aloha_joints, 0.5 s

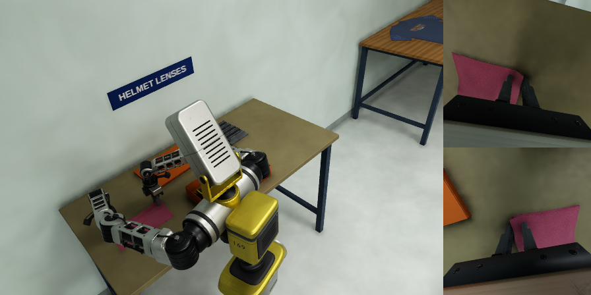R joints 77 14 -89 62 -100 82 -27, 540 -73 21, 0 0 -100, -97 26 0, 20. L joints 84 11 -106 37 -80 75 -79, 603 155 19, 0 0 -100, 97 -26 0, 20. Torso joints 433. Base. Camera -509 626 1215, 52 -61 -61, -81 -58 -11
[1.463, 0.187, -1.849, 0.645, -1.394, 1.310, -1.382, 0.18, 1.351, 0.242, -1.560, 1.079, -1.740, 1.431, -0.463, 0.18, 0.433, 0.000, 0.000, 0.000]

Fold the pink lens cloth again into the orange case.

[1.484, 0.136, -1.832, 0.542, -1.380, 1.358, -1.434, 0.18, 1.385, 0.233, -1.543, 1.041, -1.719, 1.464, -0.496, 0.18, 0.433, 0.000, 0.000, 0.000]
